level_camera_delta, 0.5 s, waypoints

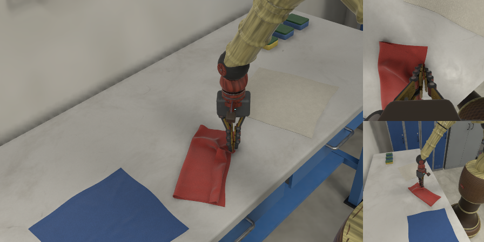R 88 847 912, 0 100 0, 99 0 -13, 1. Camera 868, -5 63 77, 100 8 0

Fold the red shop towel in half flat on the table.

R505487503500492500499
